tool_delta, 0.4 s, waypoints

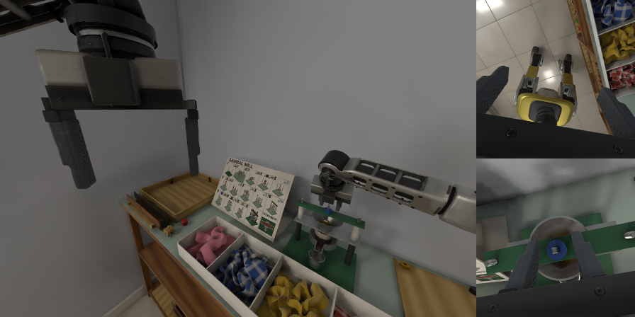R 325 325 488, 31 87 39, 78 0 -62, 40. L -118 74 185, 0 100 0, 96 0 29, 110. Base. Camera 1389, 0 30 95, 100 0 0

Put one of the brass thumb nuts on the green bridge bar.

R537558490500500500506 L500500500 B500500500
